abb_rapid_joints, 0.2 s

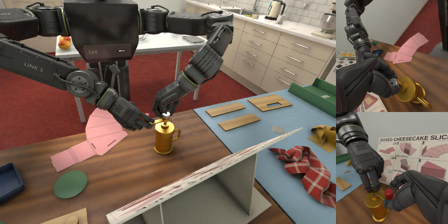R joints 100 29 -114 101 71 -15 86, 525 65 957, -23 67 -71, 95 32 0, 24, tips 13 21 105, 20 58 106, 5 57 105, -8 34 56, -18 33 50. L joints 99 42 -103 87 130 -67 -68, 513 130 959, 0 2 -100, 22 97 2, 16, tips 14 -25 105, 20 -52 105, 4 -55 105, -8 -35 48, -18 -35 43. Torso joints 680. Base. Camera 957 -46 1316, -74 31 -59, 34 94 7
T_ROB_R: MoveAbsJ [99.6,29.4,-114.2,101.2,70.9,-15.2,86.0], vmax, fine, tool0;
T_ROB_R: g_MoveTo 24.1;
T_ROB_R: Set_thumb [12.5,20.9,104.6];
T_ROB_R: Set_index [19.6,57.7,105.6];
T_ROB_R: Set_middle [4.9,57.5,105.5];
T_ROB_R: Set_ring [-8.1,34.1,55.5];
T_ROB_R: Set_little [-18.2,33.0,49.9];
T_ROB_L: MoveAbsJ [99.0,42.4,-103.4,87.1,130.2,-66.8,-68.3], vmax, fine, tool0;
T_ROB_L: g_MoveTo 16.0;
T_ROB_L: Set_thumb [13.8,-24.8,104.5];
T_ROB_L: Set_index [19.7,-51.8,105.4];
T_ROB_L: Set_middle [4.5,-55.1,105.4];
T_ROB_L: Set_ring [-8.3,-34.8,47.9];
T_ROB_L: Set_little [-18.3,-34.9,43.2];
Set_torso [679.6];
Set_base [0.0,0.0,0.0];

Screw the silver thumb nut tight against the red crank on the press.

T_ROB_R: MoveAbsJ [99.6,29.4,-114.2,101.3,70.8,-15.2,86.1], vmax, fine, tool0;
T_ROB_R: g_MoveTo 24.0;
T_ROB_R: Set_thumb [12.6,21.2,104.0];
T_ROB_R: Set_middle [4.9,57.4,105.5];
T_ROB_R: Set_ring [-8.2,34.3,55.5];
T_ROB_R: Set_little [-18.1,33.1,50.0];
T_ROB_L: MoveAbsJ [97.1,40.1,-101.2,82.8,132.3,-73.2,-77.2], vmax, fine, tool0;
T_ROB_L: g_MoveTo 1.5;
T_ROB_L: Set_thumb [11.3,-39.0,99.6];
T_ROB_L: Set_index [18.4,-44.3,103.3];
T_ROB_L: Set_middle [4.9,-47.2,102.4];
T_ROB_L: Set_ring [-8.4,-34.8,47.9];
T_ROB_L: Set_little [-18.0,-34.9,43.1];
Set_base [0.1,-0.1,0.0];
